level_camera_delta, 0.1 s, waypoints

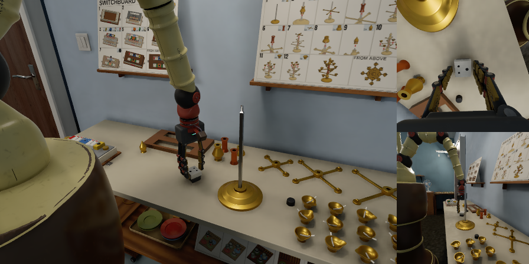R -48 543 797, 0 100 0, -84 0 -54, 57. Base. Camera 593, -2 45 89, 100 5 0

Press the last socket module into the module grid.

R500500500500500500478 B500501500
